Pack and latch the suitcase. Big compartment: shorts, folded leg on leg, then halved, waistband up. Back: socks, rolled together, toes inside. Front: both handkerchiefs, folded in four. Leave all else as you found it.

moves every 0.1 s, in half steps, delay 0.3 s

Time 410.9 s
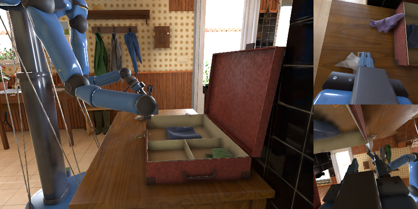C514 R486560459498538593400501498050e415522433 L485561534563577498495501400002e372530555

L488454474499504496500
L488454474499504496500
L486452474499502496500
L486452474499502496500
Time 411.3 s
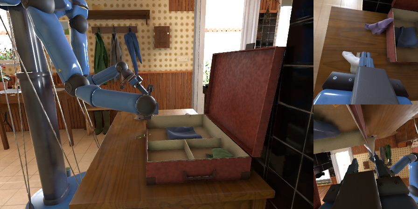C514 R486560459498538593400501498050e415522433 L482550528565576497494501400002e372530556

L486452474499504496500
L488452476
L488452478500504498500
L491450479
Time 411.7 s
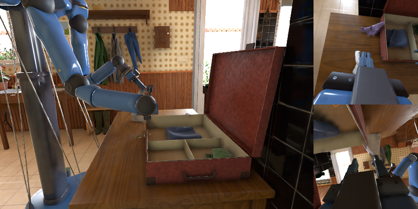C514 R486560459498538593400501498050e415522433 L479540522567574495491501400002e373530556

L491448479500502498500
L491450479500502498500
L491450479500504498500
L491450479
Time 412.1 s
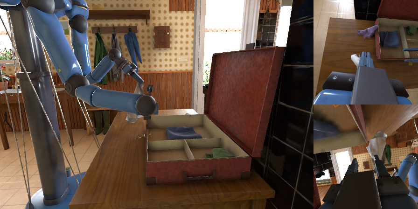C514 R486560459498538593400501498050e415522433 L477529517568573493489501401002e377530554

L491450479500504500500
L493462483
L494474487500502498500
L497486494
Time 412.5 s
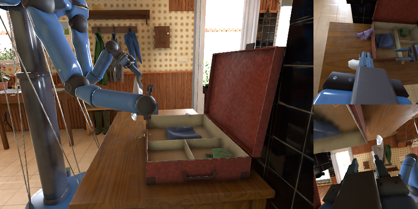C514 R486560459498538593400501498050e415522433 L475518512569572492487501401002e383529550

hold
hold
L500500500
hold
